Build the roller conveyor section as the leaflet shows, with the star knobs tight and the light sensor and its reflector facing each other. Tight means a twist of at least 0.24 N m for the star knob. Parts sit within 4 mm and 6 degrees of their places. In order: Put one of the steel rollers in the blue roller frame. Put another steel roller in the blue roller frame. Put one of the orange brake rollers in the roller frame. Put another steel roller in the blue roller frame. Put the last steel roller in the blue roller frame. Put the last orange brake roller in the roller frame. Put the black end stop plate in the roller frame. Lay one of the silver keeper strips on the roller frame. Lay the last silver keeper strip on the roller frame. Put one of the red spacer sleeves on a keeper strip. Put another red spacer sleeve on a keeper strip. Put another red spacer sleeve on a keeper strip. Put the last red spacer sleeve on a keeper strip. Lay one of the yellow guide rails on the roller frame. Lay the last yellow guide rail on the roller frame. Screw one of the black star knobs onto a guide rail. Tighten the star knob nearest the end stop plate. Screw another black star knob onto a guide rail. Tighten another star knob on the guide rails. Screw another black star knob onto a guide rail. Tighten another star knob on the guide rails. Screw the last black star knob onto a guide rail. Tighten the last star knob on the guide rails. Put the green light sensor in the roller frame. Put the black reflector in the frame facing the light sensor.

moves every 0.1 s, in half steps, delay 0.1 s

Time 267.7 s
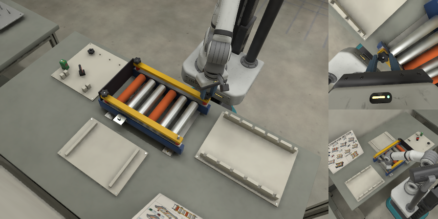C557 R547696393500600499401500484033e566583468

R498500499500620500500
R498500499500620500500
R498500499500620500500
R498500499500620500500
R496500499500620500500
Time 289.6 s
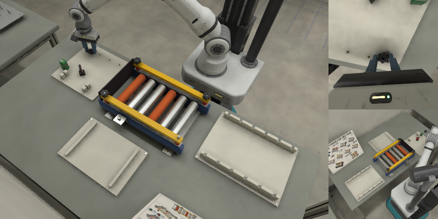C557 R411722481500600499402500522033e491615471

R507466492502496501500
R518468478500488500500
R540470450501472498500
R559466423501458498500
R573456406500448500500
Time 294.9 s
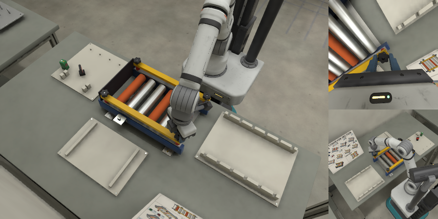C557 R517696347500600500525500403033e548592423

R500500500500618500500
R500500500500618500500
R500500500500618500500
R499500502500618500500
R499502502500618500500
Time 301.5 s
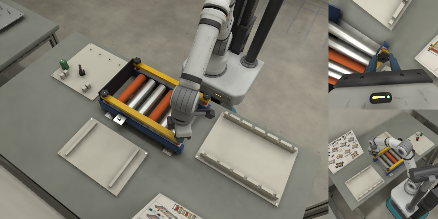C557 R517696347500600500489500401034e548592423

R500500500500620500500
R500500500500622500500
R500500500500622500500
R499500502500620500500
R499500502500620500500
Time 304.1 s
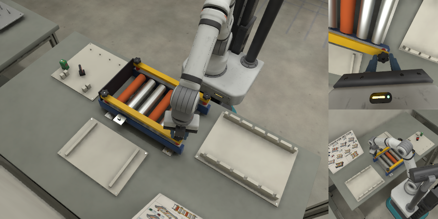C557 R517696347500600501599500486034e548593423

R500500500500450500500
R500500500500406500500
R500500500500384500500
R500500500500380500500
R500500500500380500500
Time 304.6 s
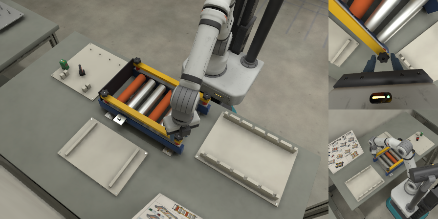C557 R517696347500600500586500552043e548593423

R500498500500380500500
R500498500500380500500
R499500502500380500500
R499500502500380500500
R500500500500380500500
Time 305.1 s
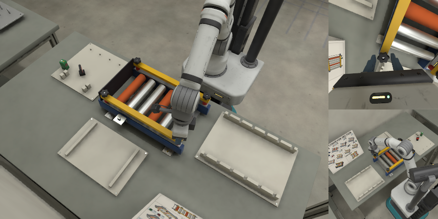C557 R517696347499600500503500600043e548592423

R502500501502380501500
R502500501502380501500
R500500500500380500500
R500500500500380500500
R500500500500380500500
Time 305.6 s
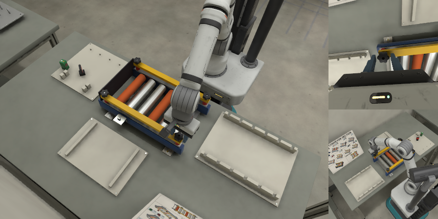C557 R517696347500600500412500548043e548592423

R500498500500378500500
R500498500500380500500
R500500500500380500500
R500500500500380500500
R500500500500380500500
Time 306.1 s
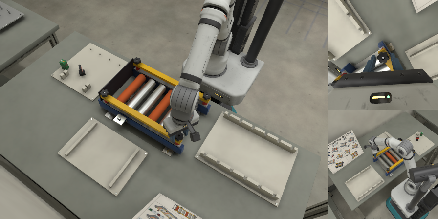C557 R517696347500600500418500443043e548592423

R500500500499380502500
R500500500499380502500
R500498500500380500500
R500498500500380500500
R500500500500380500500
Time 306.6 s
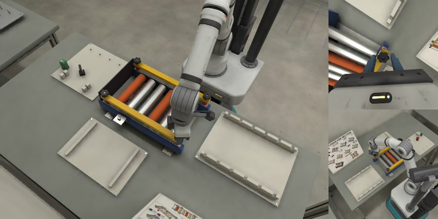C557 R517696347500600500514500401043e548593423

R500500500500388500500
R500500500500428500500
hold
R500500500500496500500
hold
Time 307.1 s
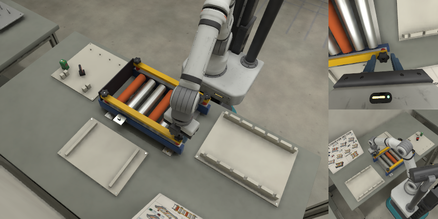C557 R517696347500600500579500438043e548593423

R500500500500500500479
R501498503500502500500
R501498503500510500500
R500500500500550500500
R500500500500594500500
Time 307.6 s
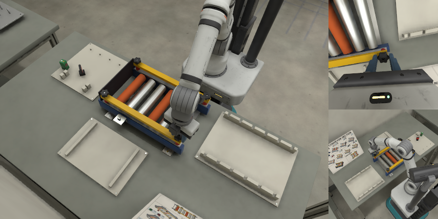C557 R517696347500600501569500427034e548593423

R500500500500616500500
R500500500500620500500
R500500500500620500500
R500500500500620500500
R500500500500622500500
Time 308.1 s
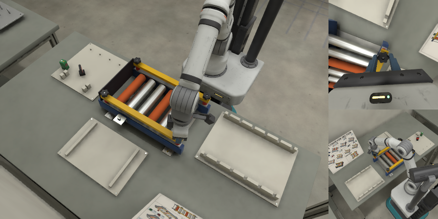C557 R517696347500600500468500405034e548593423

R500500500500622500500
R500500500500620500500
R500500500500620500500
R500500500500620500500
R500500500500620500500
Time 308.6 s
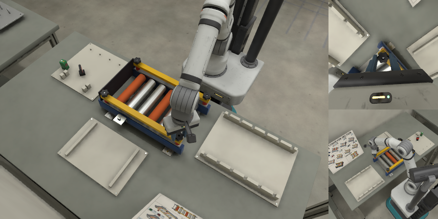C557 R517696347500600500401500487034e548592423

R500500500500620500500
R500500500500620500500
R500500500500620500500
R500500500500620500500
R500500500500620500500
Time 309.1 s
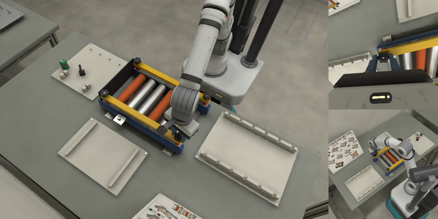C557 R517696347500600500435500576034e548592423

R500500500500622500500
R500500500500622500500
R500500500500620500500
R500500500500620500500
R500500500500620500500
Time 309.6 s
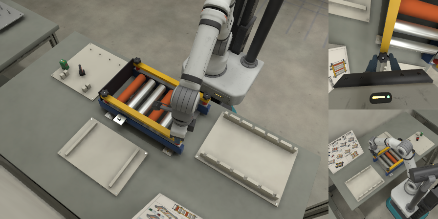C557 R517696347500600500539500592034e548593423

R500500500500620500500
R500500500500620500500
R500500500500620500500
R500500500500612500500
R500500500500572500500
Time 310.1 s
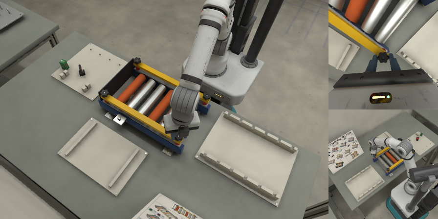C557 R517696347500600501600500498034e548593423

R500500500500528500500
hold
hold
R500500500500498500510
R500500500500490500509
R500500500500450500500
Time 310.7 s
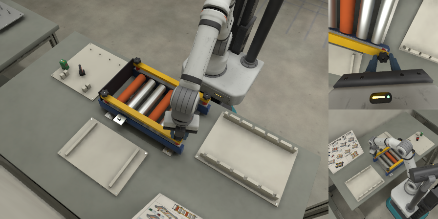C557 R517696347500600501599500486034e548593423

R500500500500406500500
R500498500500384500500
R500498500500380500500
R499500502500380500500
R499500502500380500500
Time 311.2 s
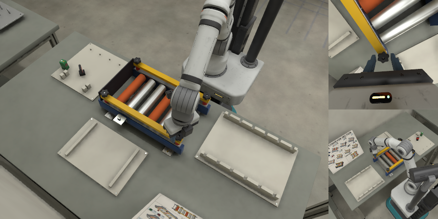C557 R517696347499600500579500561043e548593423

R500500500500380500500
R500500500500380500500
R500500500500380500500
R500498500500380500500
R502500501502380501500
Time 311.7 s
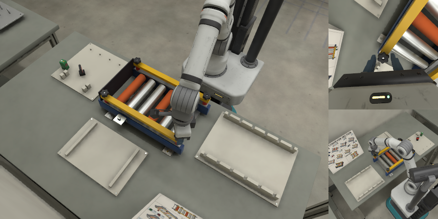C557 R517696347500600499471500596043e548592423

R502500501502380501500
R500500500500378500500
R500498500500380500500
R500500500500380500500
R500500500500380500500
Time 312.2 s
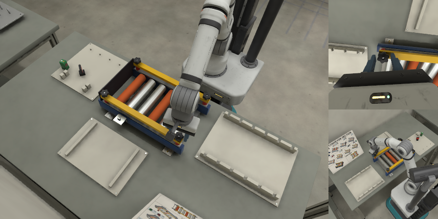C557 R517696347500600500404500527043e548592423

R499500502500380500500
R500498500500380500500
R500500500500380500500
R500500500500380500500
R500500500499380502500
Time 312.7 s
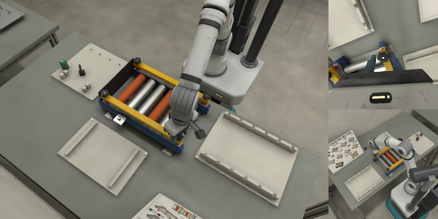C557 R517696347501600500441500419043e548593423

R500500500499380502500
R500500500500380500500
R500500500500380500500
R500498500500380500500
R502498501500388500500
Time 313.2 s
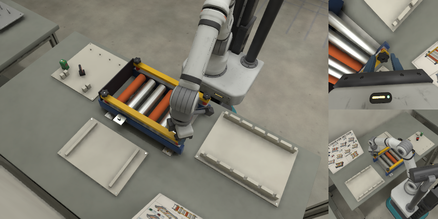C557 R517696347500600500546500411043e548593423

R500500500500428500500
hold
R500500500500496500500
hold
R500498500500500500479
R500500500500502500500
